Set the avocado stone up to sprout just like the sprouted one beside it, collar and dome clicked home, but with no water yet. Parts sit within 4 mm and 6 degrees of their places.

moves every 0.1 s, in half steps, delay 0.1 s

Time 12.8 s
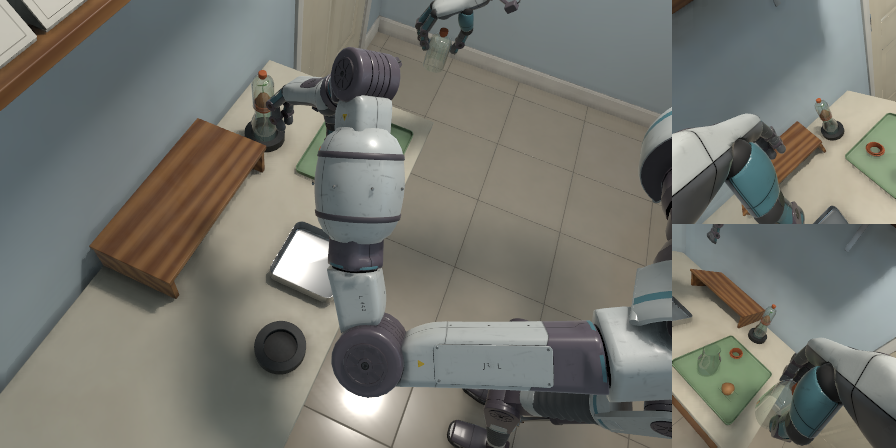C559 R583707515500600500402500518052t521521653i530593654m506594655e722635508 L503693421499600499577500436081t522492654i530390655m506390654e530706312

L559546563501524499500t500499500i500500499m500502500
L558546562501524499500t500494500i500502500m500503500
L558548562501522499500t501479499i500513500m500508499
L556546560503522500500t500501500i500501500m500501500
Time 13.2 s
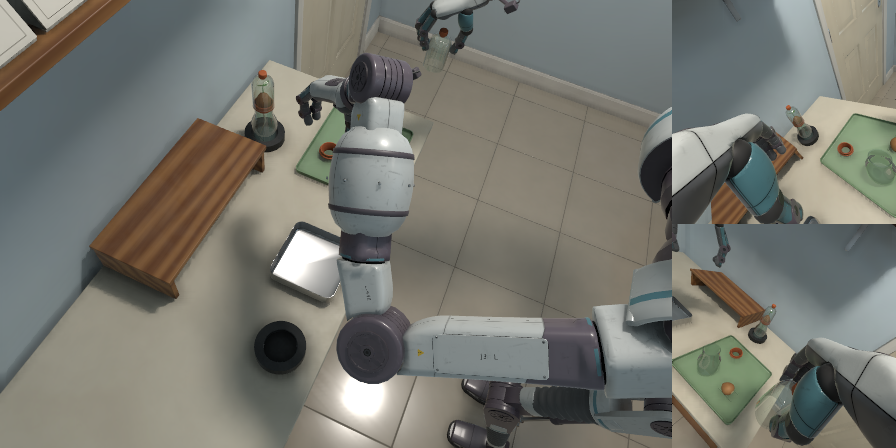C559 R583707515500600500402500518052t521521653i530593654m506594655e722635508 L515703434500600499565499424065t522481653i530396655m506395654e533712319

L558546562503522500500i500499499
R500500500 L558548562501524499500t499512500
L558546562501524499500i500498500e518518532
L559546560500522500500
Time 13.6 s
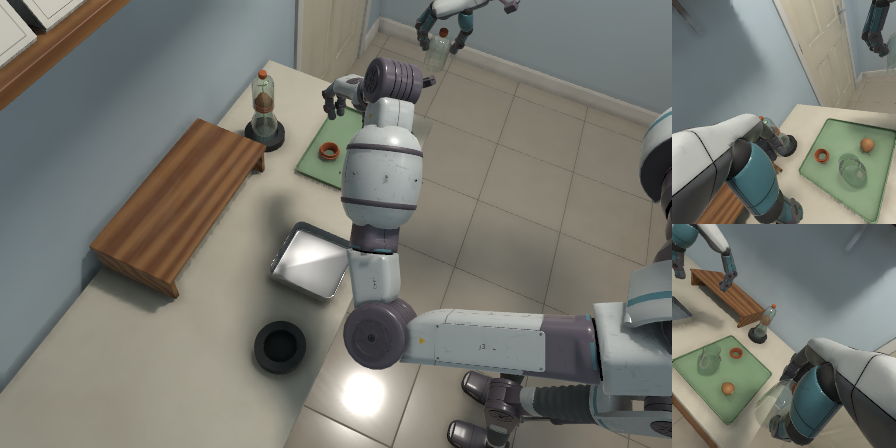C559 R583707515500600500402500518052t521521653i530593654m506594655e722635508 L528713448500600499551499414079t521492653i530392654m506392654e537717326

L559546560501522501500
L556550560503522500500
L553554558501520499500
L547562552501518499500
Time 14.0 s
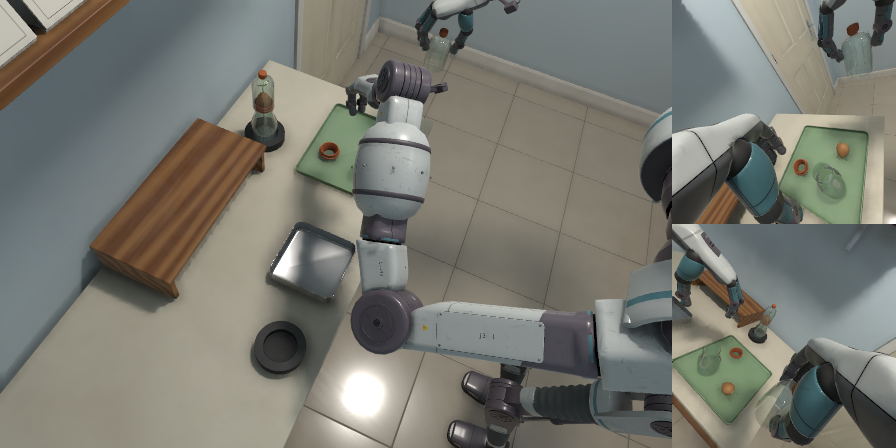C559 R583707515500600500402500518052t521521653i530593654m506594655e722635508 L538722459500600500539500408080t521492653i530391655m506392654e542722333

L541570547500514500500
L526568534501508501500
L516560522
L506548511
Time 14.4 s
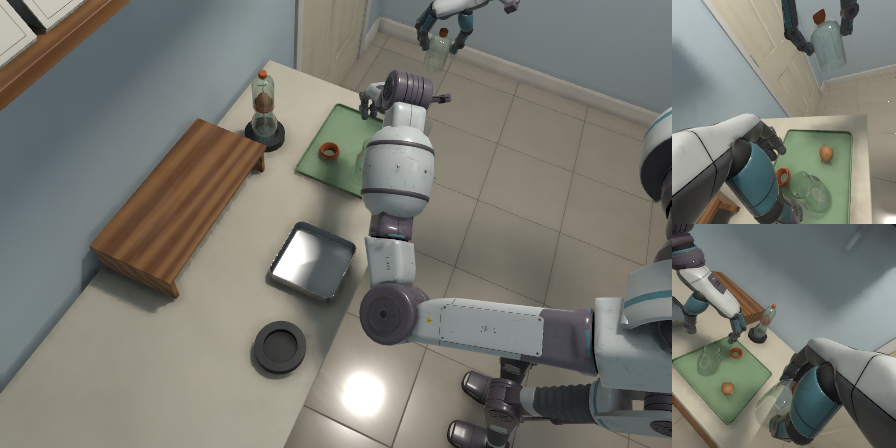C559 R583707515500600500402500518052t521521653i530593654m506594655e722635508 L544736466500600500533500405080t521492653i530391655m506392654e547728337

L506534505501500499500
L501520501
hold
hold
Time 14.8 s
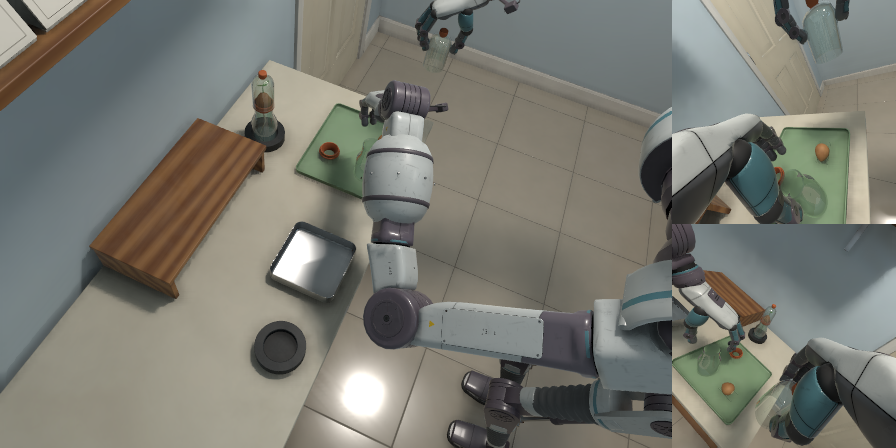C559 R583707515500600500402500518052t521521653i530593654m506594655e722635508 L545741467500600500533500405080t521492653i530391655m506392654e549730336

hold
L500500500
hold
L500506500
L500512500
L500520500
L499526501e501506493
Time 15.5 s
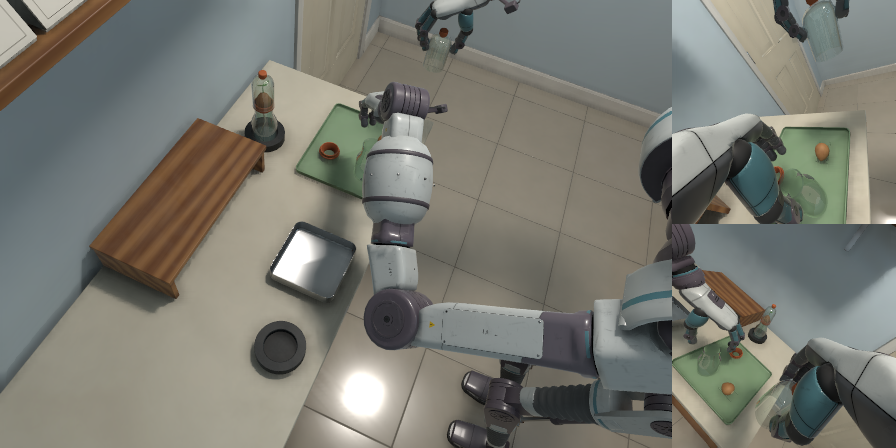C559 R583707515500600500402500518052t521521653i530593654m506594655e722635508 L545743467500600500533500405080t521492653i530391655m506392654e549731336

L499536501
L499540499
L501538499
L500530500
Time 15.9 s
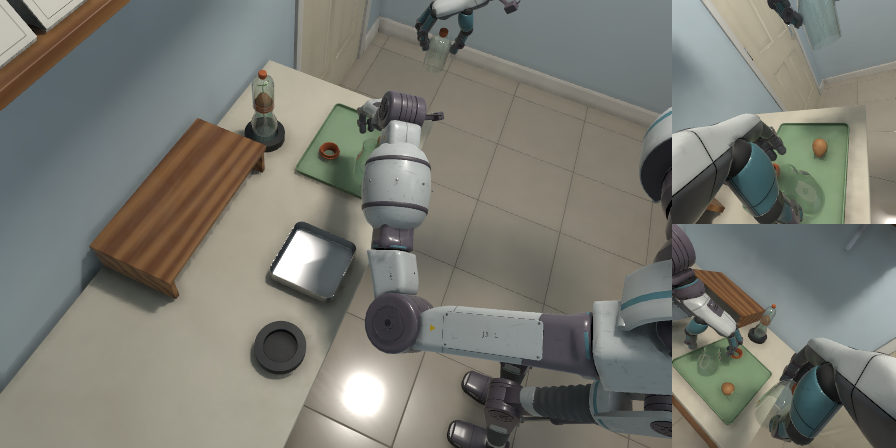C559 R583707515500600500402500518052t521521653i530593654m506594655e722635508 L545750467500600500533500405080t521492653i530391655m506392654e550734334

L500522500
L499518499
hold
hold
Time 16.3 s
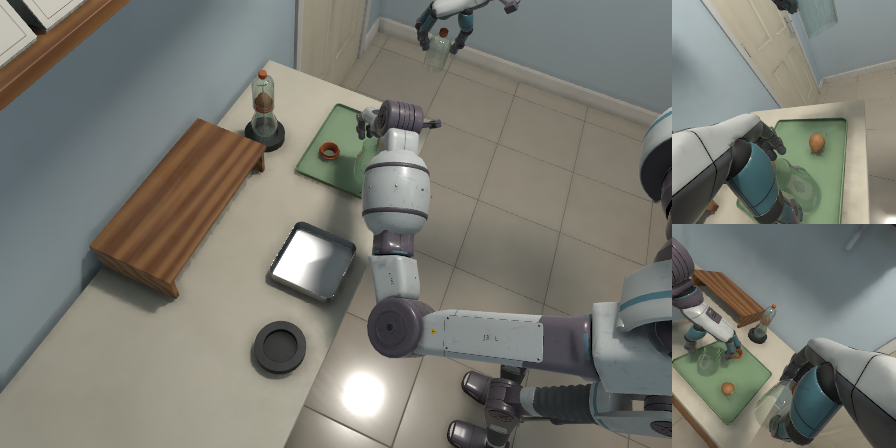C559 R583707515500600500402500518052t521521653i530593654m506594655e722635508 L545755467500600500533500405080t521492653i530391655m506392654e551735333

hold
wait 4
L497500500
hold
L500500500
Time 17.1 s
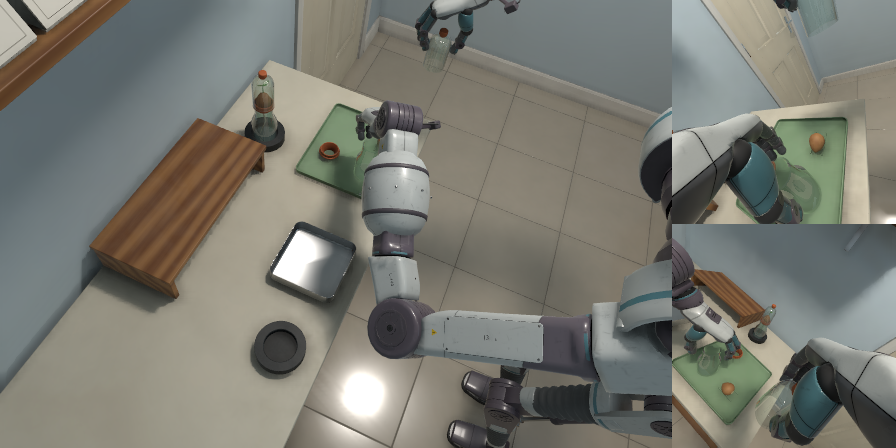C559 R583707515500600500402500518052t521521653i530593654m506594655e722635508 L544755467500600500533500405080t521492653i530391655m506392654e551735333

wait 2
Lt500497500i500503500m500503500
Lt500495500i500505500m500505500
Lm500505500
Lt500496500i500505500m500505500
Lt500496500i500505500m500505500
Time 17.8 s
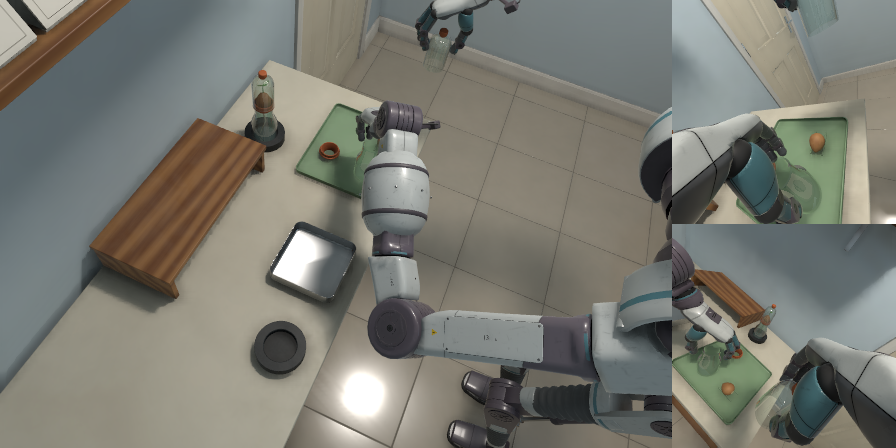C559 R583707515500600500402500518052t521521653i530593654m506594655e722635508 L545755467500600500533500405071t522488653i530396655m506397654e551735333

Li500505500m500505500
Lt500496500i500505500m500505500
Lt500496500i500505500m500505500
Lt500496500i500505500m500505500
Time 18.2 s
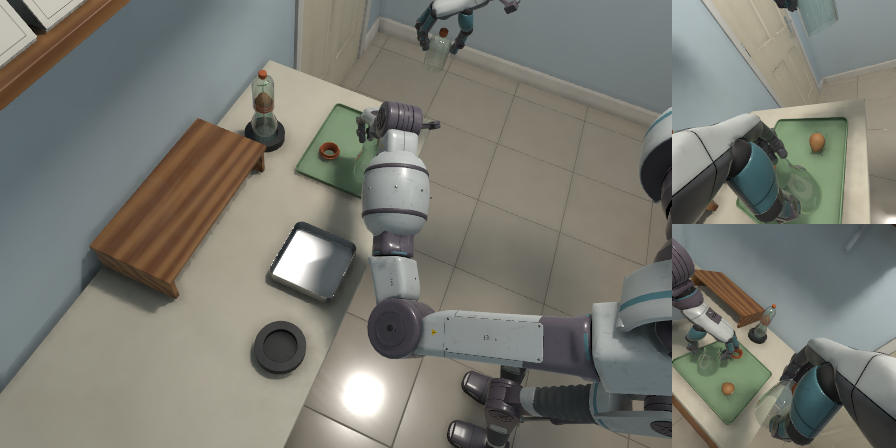C559 R583707515500600500402500518052t521521653i530593654m506594655e722635508 L545755467500600500533500405061t522484653i530402655m506403655e551735333

Lt500496500i500505500m500505500
Lt500496500i500505500m500505500
Rm501488496 Lt500496500i500505500m500505500
Lt500496500i500505500m500505500
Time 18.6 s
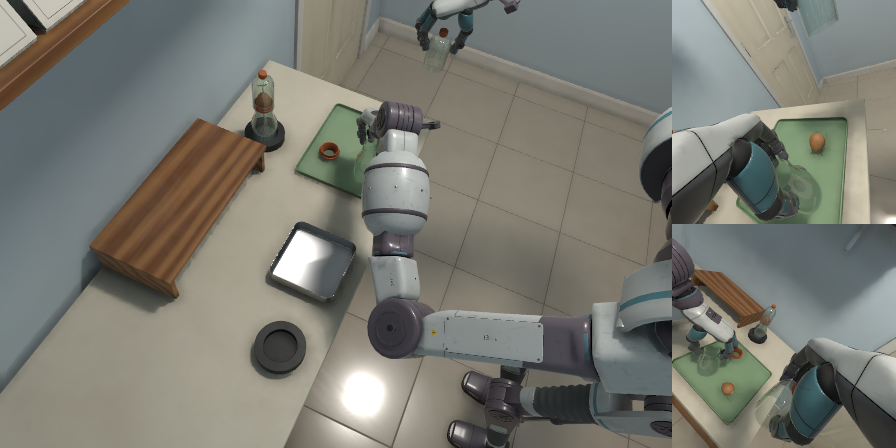C559 R583707515500600500402500518052t521521653i530593654m506594655e722635508 L545755467500600500533500405050t522479653i530408655m506409655e551735333

Lt500496500i500505500m500499500
Lt499500500i500502500
Lt500491499i500505499m500503499
Lt501482496i500511497m500508498
Lt502475494i500515496m500510497
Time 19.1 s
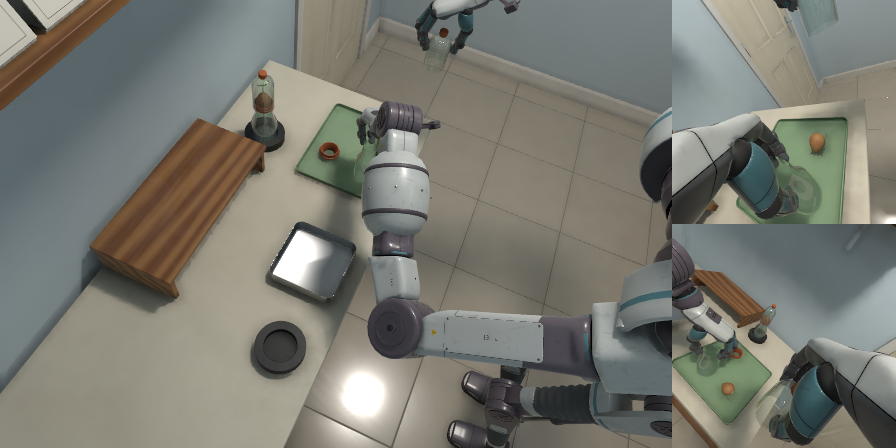C559 R583707515500600500402500518052t522521653i530593654m506593654e722635508 L545755467500600500533500405043t522475653i530412654m506411654e551735333

Lm500508498
Lt502476495i500516496m500509498
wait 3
L500488500
L500474500
L500456500
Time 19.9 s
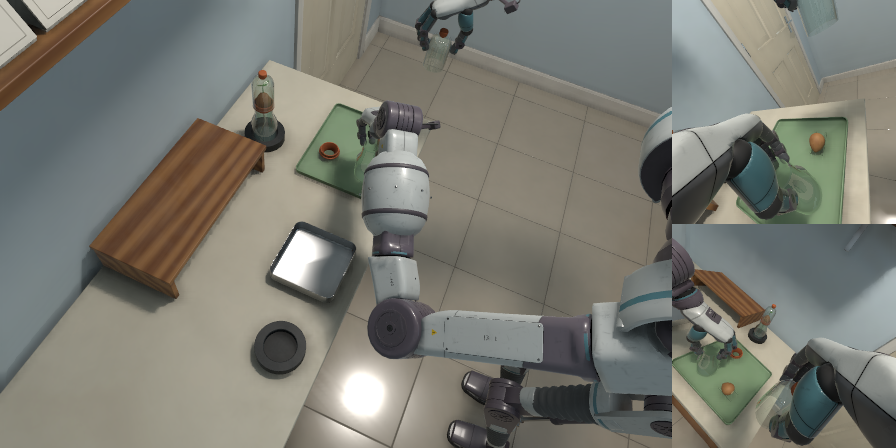C559 R582707515500600500402500518052t522521653i530593654m506593654e722635508 L544752467500600500533500405043t522475653i530413654m505412655e551735333

L500444497
L496432489
L490430475500498500500
L479446455499494499500e474478472
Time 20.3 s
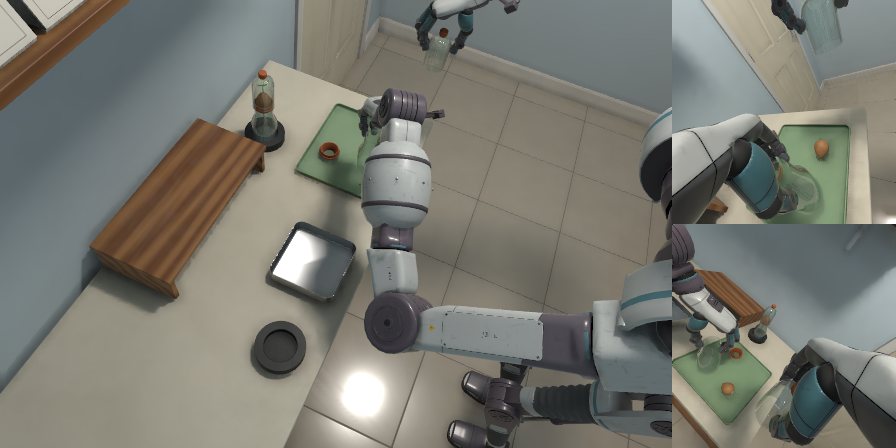C559 R583707515500600500402500518052t522521653i530593654m506593654e722635508 L544741466500600500533500405043t522475653i530413654m505412655e548730334

L472466435499492499500
L466482424500492500500
L465494421500492500500
L465500421497490500500
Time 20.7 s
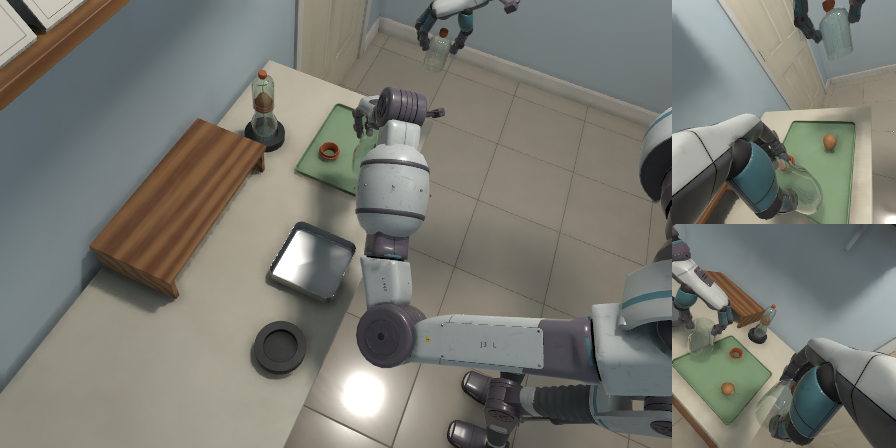C559 R582707515500600500402500518052t522521653i530593654m506593654e722636508 L538735452500600501538501407043t522475653i530413654m505412655e544730321

L465500421497490500500
L468498421499490499500
L468498421500492500500
L467498420500492500500
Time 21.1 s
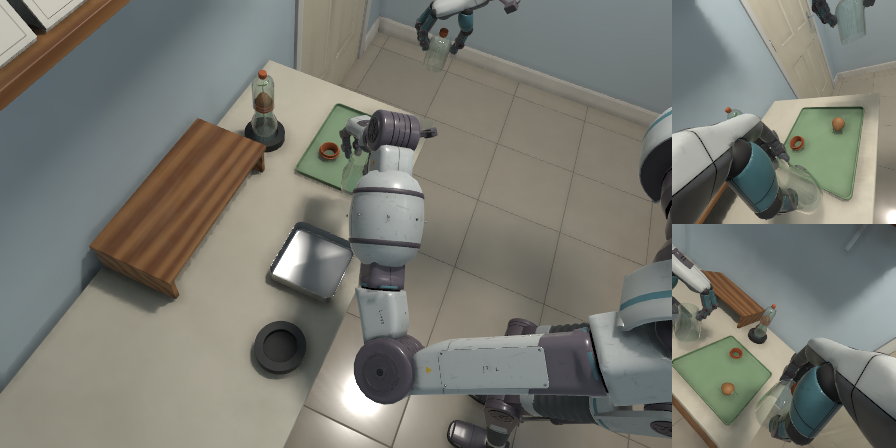C559 R583707515500600500402500518052t522521653i530593654m506593654e722636508 L530735434500600500545500411043t522475653i530413654m505412655e543731306

L467498420499490499500e495494427
L467498423499490499500
L467498423497490500500
L467500423497492500500
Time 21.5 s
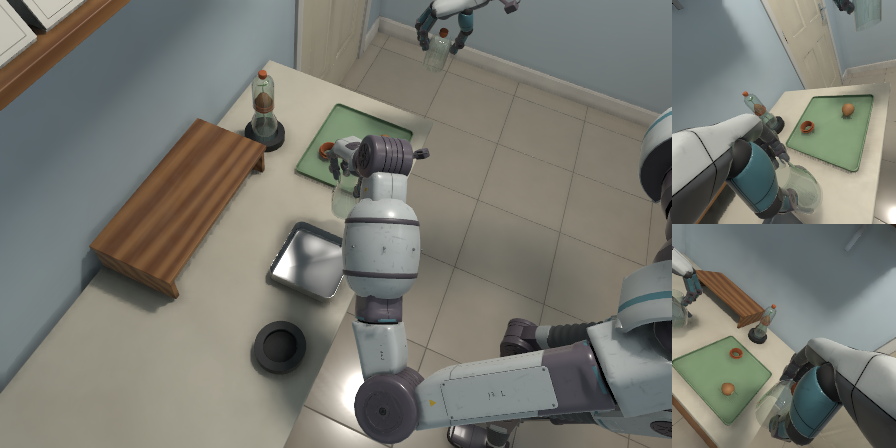C559 R582707515500600500402500518052t522521653i530593654m506593654e722636508 L524735419500600500550500414043t522475653i530413654m505412655e543731291

L467496423500492500500
L465498421500490500500
L467498420499490499500
L467498420499490499500
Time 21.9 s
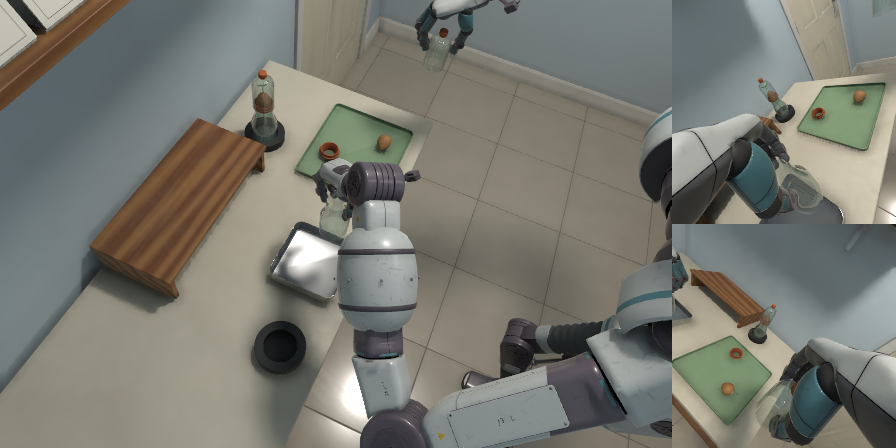C559 R582707515500600500402500518052t522521653i530593654m506593654e722636508 L517735402500600500556500417043t522475653i530413654m505412655e545729275

L467498423500490500500
L467498423500492500500
L465498421499492499500e514478427
L464496420497490500500e514474427
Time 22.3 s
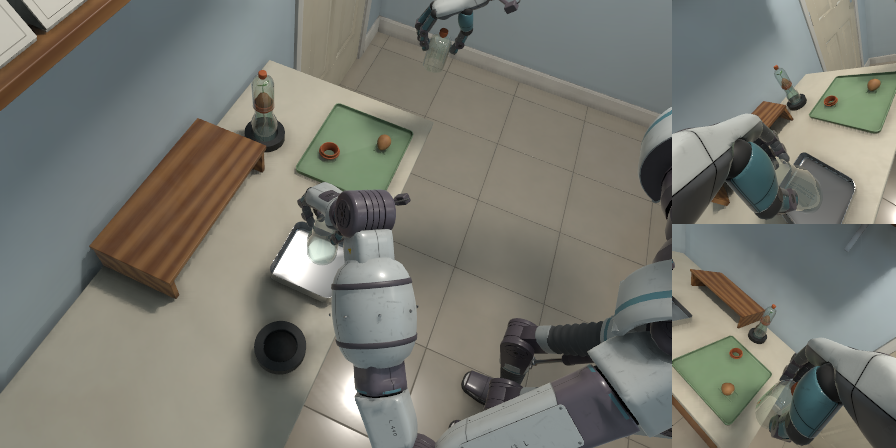C559 R582707515500600500402500518052t522521653i530593654m506593654e722636508 L510735386500600500561500421043t522475653i530413654m505412655e548726260

L465498421497490500500
L465498421500490500500
L467498420500490500500
L468500418500490500500
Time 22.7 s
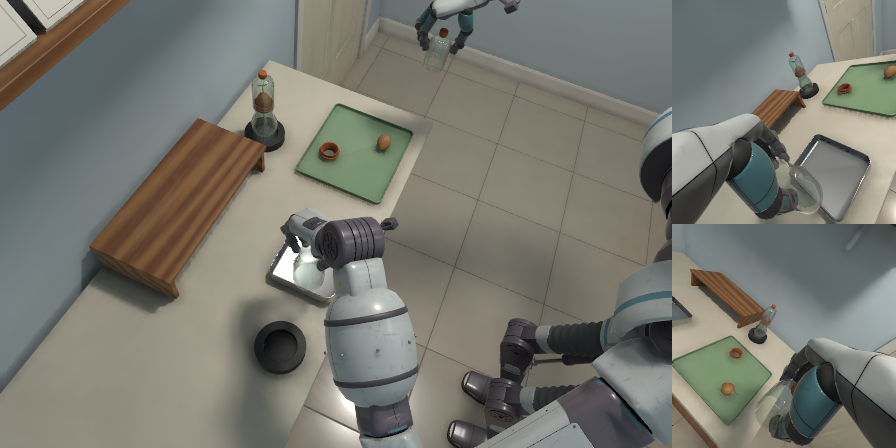C559 R582707515500600500402500518052t522521653i530593654m506593654e722636508 L502734369500600500567500426043t522475653i530413654m505412655e553722246

L468498421500492500500
L468498421500492500500
L465500421499490501500
L467508426497490500500
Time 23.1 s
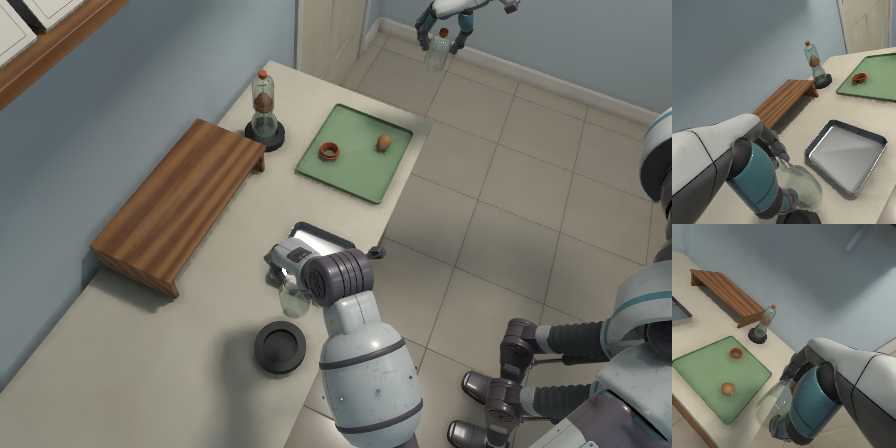C559 R582707515500600500402500518052t522521653i530593654m506593654e722636508 L494734350500600500572500431043t522475653i530413654m505412655e559716232

L470520431499492499500
L479534452500494500500
L488542471
L495538488i498516496m501509497
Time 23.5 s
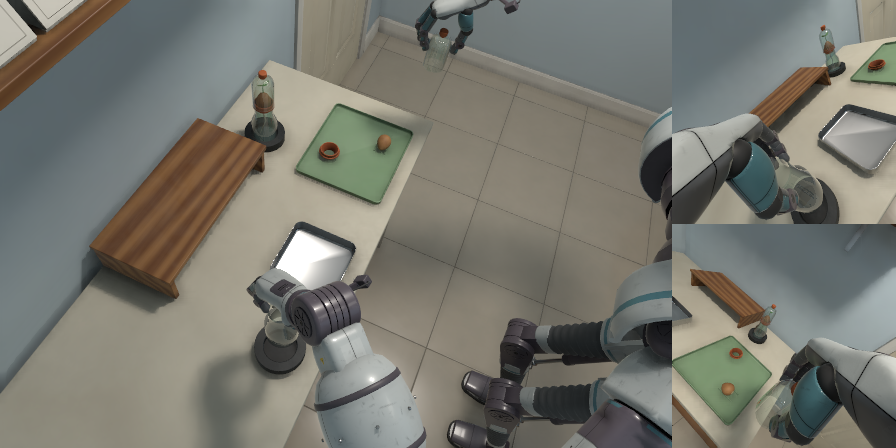C559 R583707515500600500402500518052t522521653i530593654m506593654e722636508 L490740340500600500575500434043t522475653i530413654m505412655e564713225

L498530496
L501516501
L501506501
hold
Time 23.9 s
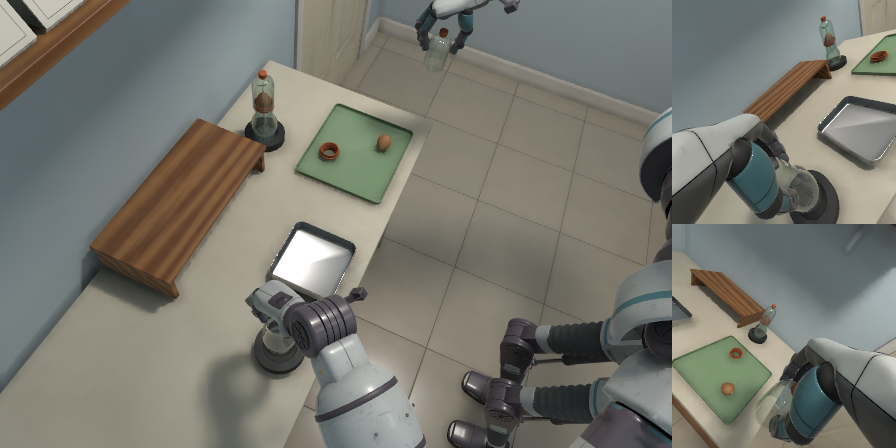C559 R582707515500600500402500518052t522521653i530593654m506593654e722636508 L490745339500600500575500434043t522475653i529413654m506412654e565714224

hold
L500502500
L500506500
L500510500
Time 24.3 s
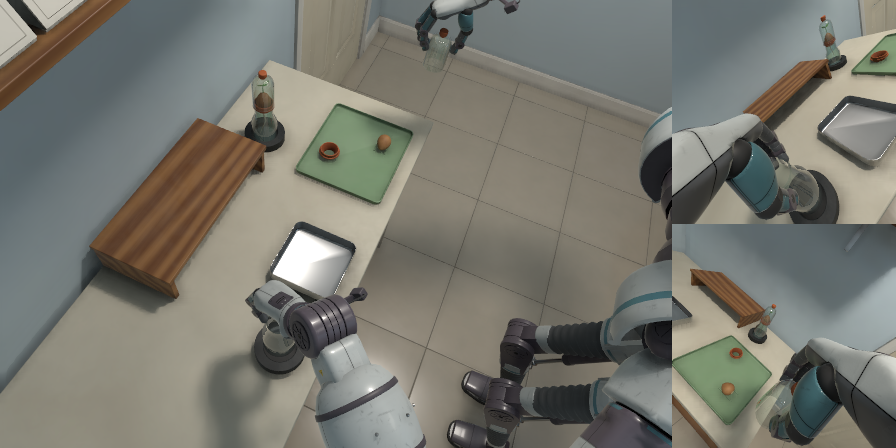C559 R582707515500600500402500518052t522521653i530593654m506593654e722635508 L489746339500600500575500434043t522475653i529413654m506412654e566715224

L500514500
L501520499
L501524499
L501522499
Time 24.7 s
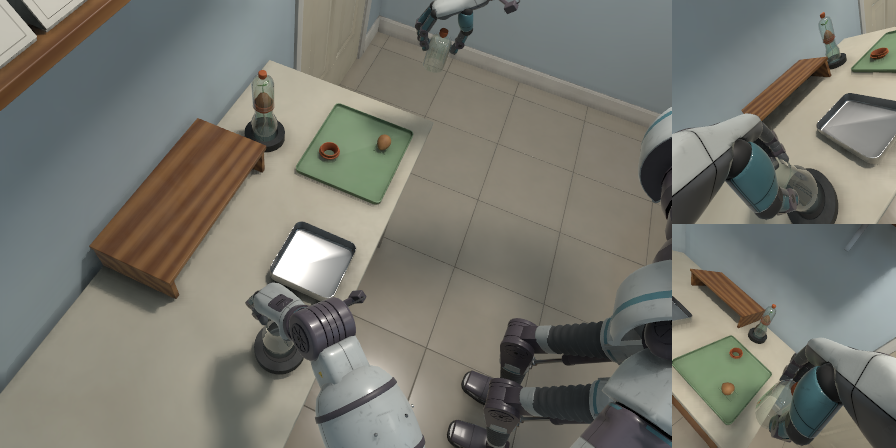C559 R582707515500600500402500518052t522521653i530593654m506593654e722635508 L489750339500600500575500434043t522476653i529413654m506412654e567716224

L501520501
L500524500i500514497
L499524501
L499524501
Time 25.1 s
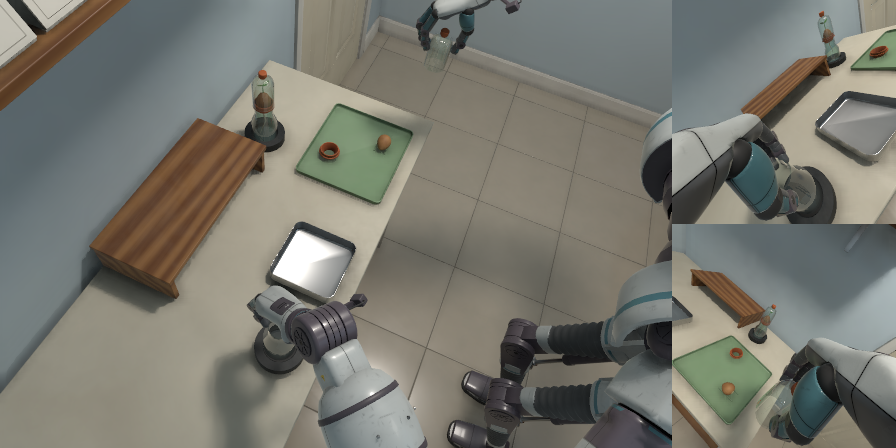C559 R583706515500600500402500518052t522521653i530593654m506593654e722635508 L490751338499600500575500434043t521478653i529415654m506414653e567716223

hold
Li500515496
hold
hold
